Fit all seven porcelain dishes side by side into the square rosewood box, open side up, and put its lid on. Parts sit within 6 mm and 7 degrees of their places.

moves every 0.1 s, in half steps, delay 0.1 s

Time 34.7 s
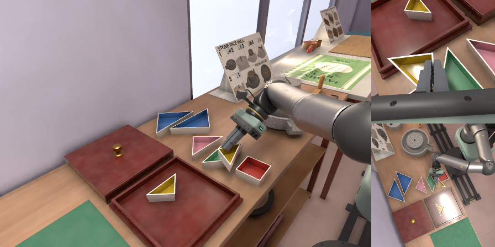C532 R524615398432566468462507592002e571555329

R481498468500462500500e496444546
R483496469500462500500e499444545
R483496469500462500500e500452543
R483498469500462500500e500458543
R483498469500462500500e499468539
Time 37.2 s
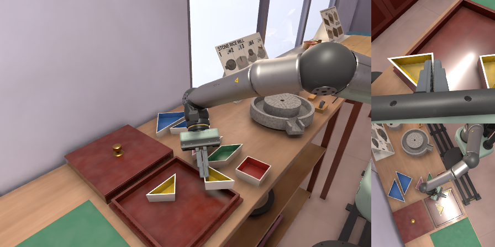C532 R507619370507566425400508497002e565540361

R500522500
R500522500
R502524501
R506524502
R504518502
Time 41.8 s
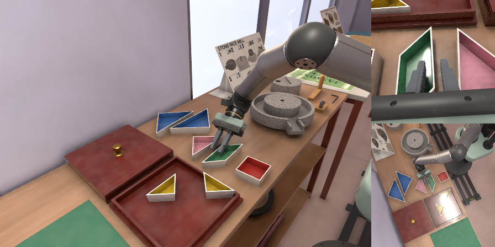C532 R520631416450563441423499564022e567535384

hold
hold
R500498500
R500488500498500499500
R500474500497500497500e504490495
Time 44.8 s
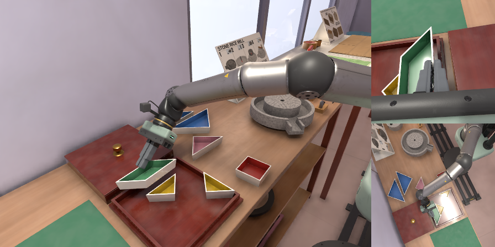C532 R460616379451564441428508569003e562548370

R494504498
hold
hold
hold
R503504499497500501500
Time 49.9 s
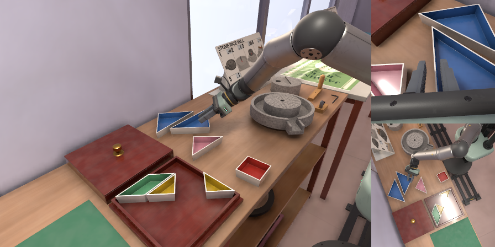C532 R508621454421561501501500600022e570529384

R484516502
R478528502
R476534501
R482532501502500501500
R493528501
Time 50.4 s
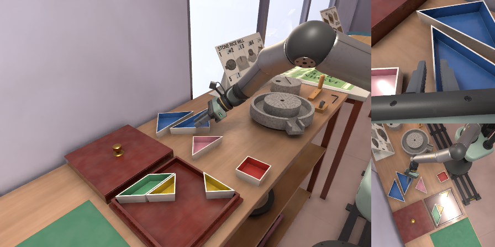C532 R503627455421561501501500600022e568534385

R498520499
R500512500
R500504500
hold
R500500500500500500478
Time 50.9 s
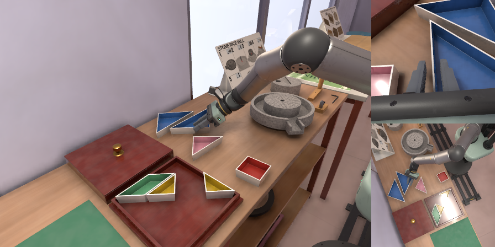C532 R502631455421561502501499600022e566538386

hold
hold
hold
R500498500
R500488500502500501500
R500474500506500500500
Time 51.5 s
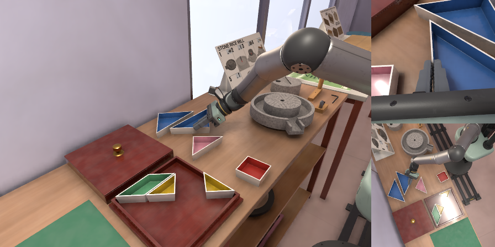C532 R502631455421561502501498600003e566538386

R501450498509498499500e508472475
R501434498511500500500
R501442498508500501500
R502466501506500500500
R499484502
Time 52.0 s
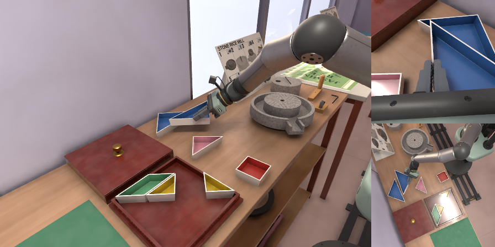C532 R503617455421561506501491600003e569529379

hold
hold
R500498500
R499498497
R498498488502496501500
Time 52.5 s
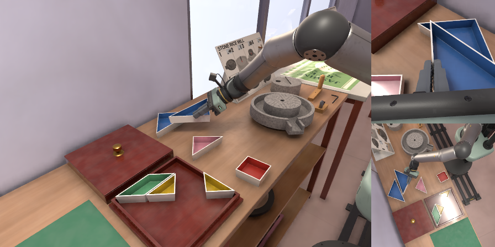C532 R503616455421561507501490600003e569529379

R497498477502490501500
R494498456500480500500
R490498435500472500500
R489496422502468501500
R488496415502464501500
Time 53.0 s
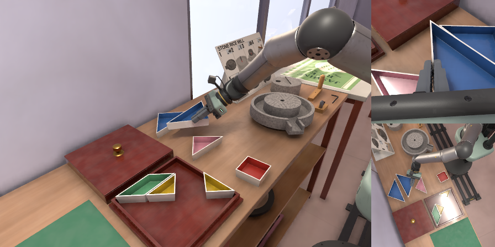C532 R501616443421560493484490598003e570528378

R488498415500462500500
R487498417500462500500e498504480
R488496415502464501500
R488496413502464501500
R489496416500464500500
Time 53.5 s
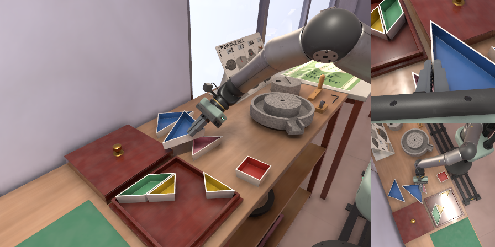C532 R497615417429561464448490585003e570527371

R487498417500464500500
R487498417499464502500
R488496415501462503500e496512479
R489496416502464501500e495514476
R489496416500464500500e495512481
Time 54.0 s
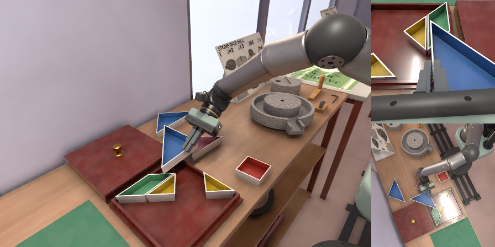C532 R493615393446561442422490561003e569530366

R489496417499464502500e494514482
R489496417501464503500e492518482
R488496415502464501500
R487496417500464500500
R488498419499464502500
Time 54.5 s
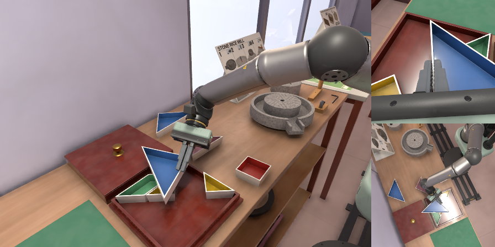C532 R490614372468562428406490533003e568533361

R489498422499466502500
R490498429499470502500
R490502440499474502500
R493504454499480502500
R493506465499484502500
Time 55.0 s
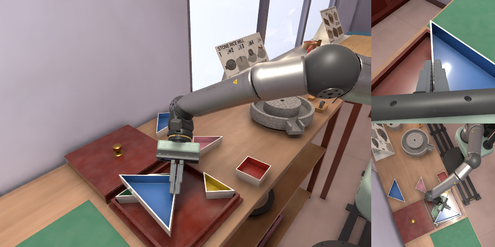C532 R487615352490561421401490504003e565541358

R497508477500490500500
R499508487500494500500
R500504496499498502500
R498500499
hold
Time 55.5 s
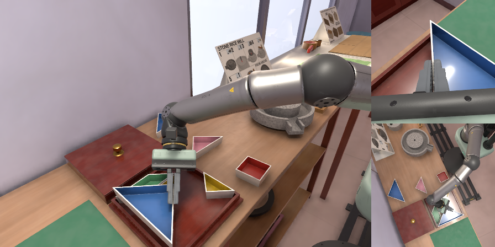C532 R487617347496561421401490497003e564545358

R500498500499500502500
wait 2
R499504502497500501500
R499510502497500503500
R499514502
R500514500
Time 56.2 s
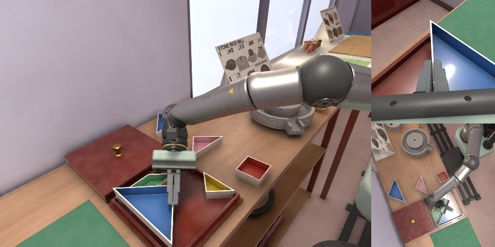C532 R486618347495560420401489497003e564546359

R499514502
R500512506
R500512504
R499516502
R498520499
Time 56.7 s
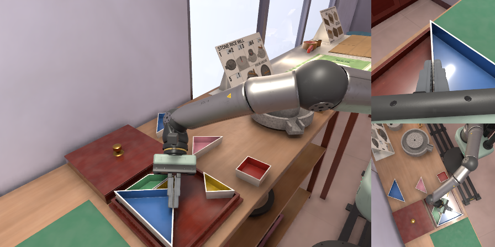C532 R486622348495560420401489497003e563548360

R498522499e495520496
R498518499
R499512497
R500504500
hold
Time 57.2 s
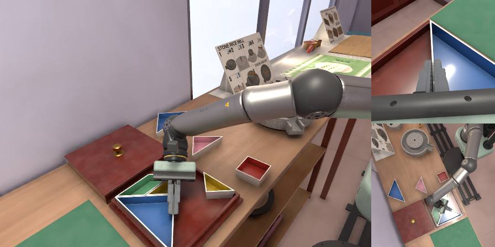C532 R486628348495560420401489497003e562552359

hold
R500502500500500500514
R500502500500500500510
hold
hold
R500492500
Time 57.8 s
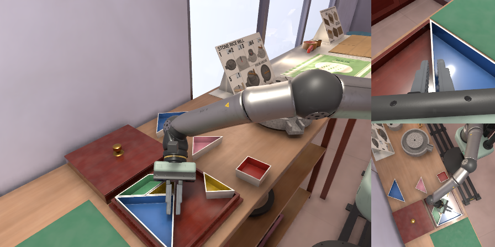C532 R486628348495560420401489497013e562552359

R500478500
R500454500
R500428500
R500408500
R501396498
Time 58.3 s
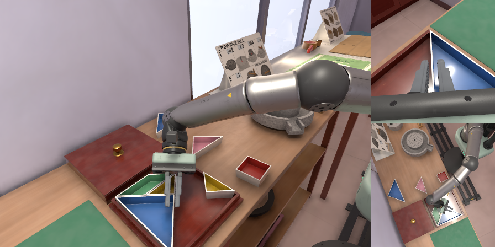C532 R486618348495560420401488498013e563546359

R501392498500498500509
R500390500
R500400504501502498500
R502410512e518464503
R504428532498510499500
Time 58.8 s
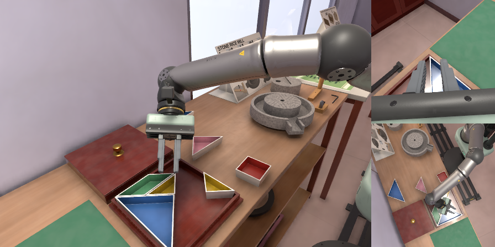C532 R486586348495560420401489498022e570529359

R507448566498522499500
R511464593499528497500
R511480604501532498500
R510492606501534498500
R511496610499534497500
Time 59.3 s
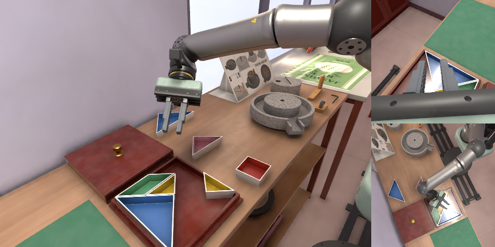C532 R488576367479560423402490518022e574520364

R510500612499534497500e505490530
R511500610499534497500e504492528
R511500609499534497500e506492533
R512500613499536497500e505494535
R513500611499536497500
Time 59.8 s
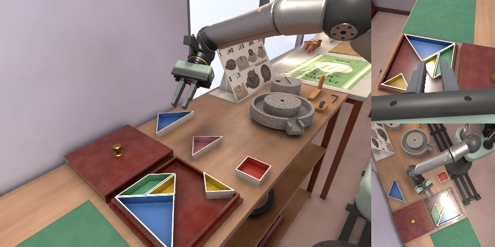C532 R491575398456560433413492549022e576517373

R511500610501534498500
R512500613499534497500
R512500613498536499500
R512500613498536499500
R512500613498536499500e497512538
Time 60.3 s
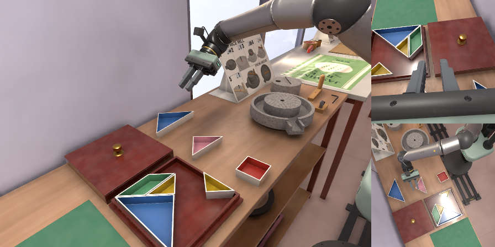C532 R495575430437560450435495576022e578516384

R511500615498536499500
R512498613498536499500
R511504615498536499500
R507512615498536499500
R495530606498534499500
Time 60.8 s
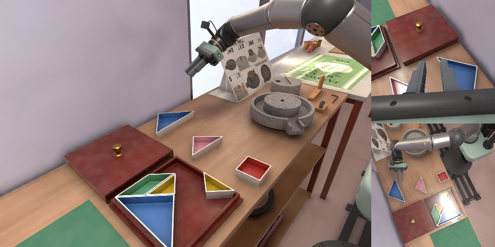C532 R498575461425560472464498593022e578520396

R483552593500530500500
R472574573500524500500
R463586554500518500500
R457592536500512500500e479576530
R453596524500508500500e481580525
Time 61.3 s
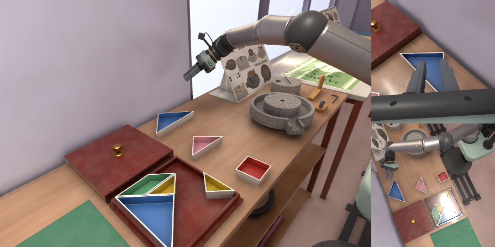C532 R493590485421560491488499599022e575534409

R453592513500506500500
R458582507
R465568501501502503500
R472556499
R481538499
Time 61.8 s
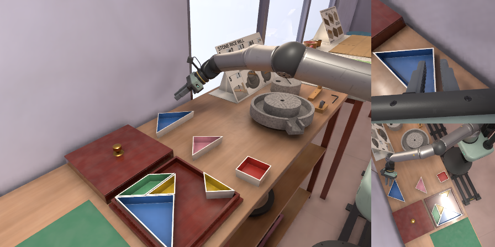C532 R482614489420560495493500600022e571554416

R488526497
R493514497
hold
hold
hold
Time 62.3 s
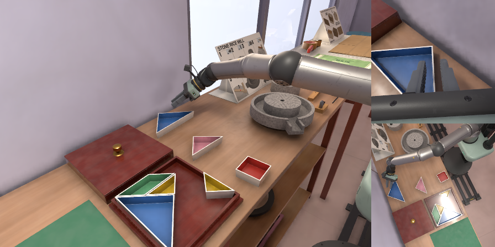C532 R479620489420560495493499600022e571559418

R492508499
R486518498501502498500
R482530497
R480536496
R486536498
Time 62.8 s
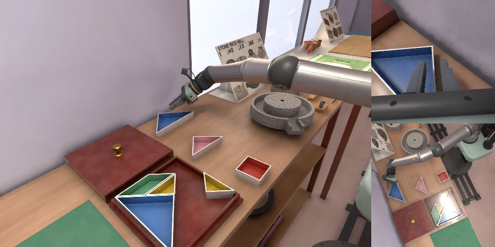C532 R475626488420560496494499600022e571565419

R494528500
R498518499
R500514500
hold
hold
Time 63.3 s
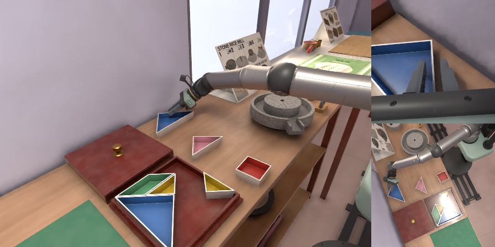C532 R474631488420560496494499600022e572568420

R500500500498500499478
hold
R500500500500500500500
hold
R499498502
R499488502498500499500
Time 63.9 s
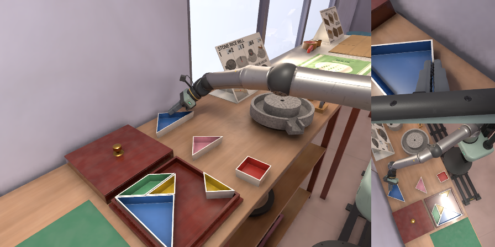C532 R474631488420560495494500600003e572569421

R501472503494500500500
R501448503492500499500
R500434500489500500500
R501442498491500501500
R500464500
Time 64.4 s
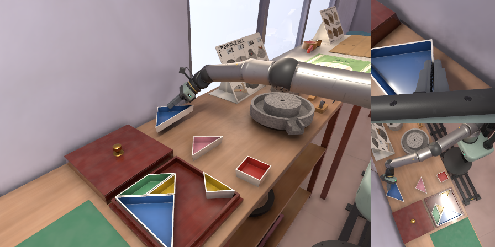C532 R474621488421560492494506600003e573565422

R500484500
R500494500498500499500
hold
R501498498497500501500
R501498498
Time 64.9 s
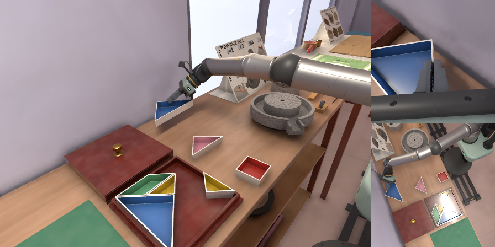C532 R474617488421561491494508600003e574562423

R501498498
R503500486
R507498468
R510498439
R515498415498502499500
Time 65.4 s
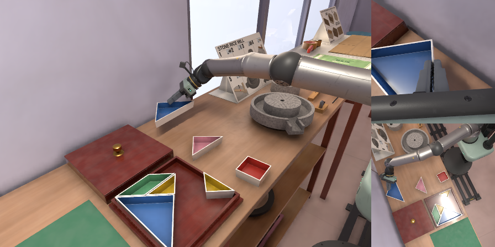C532 R475616483420560490494508599003e570555414

R520498398e474434396
R523496391
R523498391
R523498391
R522498390498500499500
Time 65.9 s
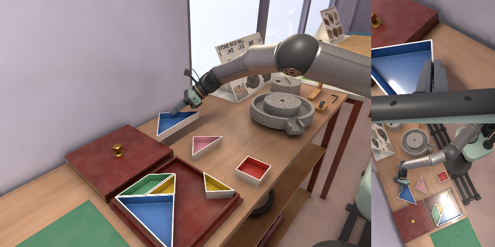C532 R480616458420560491495508600003e566541392

R522496390
R522496390e516458414
R523498391498500499500e520464415
R522498390
R521496392
